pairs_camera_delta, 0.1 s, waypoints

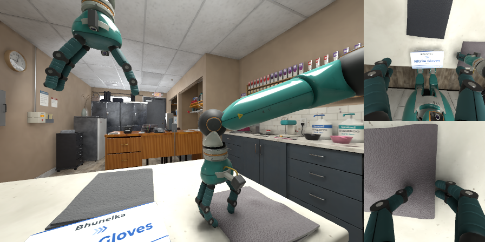R 102 238 316, 11 99 4, -92 12 -38, 45, tips 0 -32 145, 12 30 146, -12 30 146. L -183 -77 266, 0 100 0, 94 0 33, 126, tips 0 75 145, 12 -74 147, -12 -74 147. Head -20 0. Camera 1106, 0 -100 0

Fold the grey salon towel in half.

R: position x=+1 y=-1 z=+0 rotation rx=+0.4 ry=+0.4 rz=-0.2 grip=+1 thumb thumb_x=+0 thumb_y=+0 thumb_z=+0 index index_x=+0 index_y=+1 index_z=+1 middle middle_x=+0 middle_y=+1 middle_z=+0 | L: position x=+1 y=+1 z=+1 rotation rx=-0.2 ry=+0.0 rz=-0.2
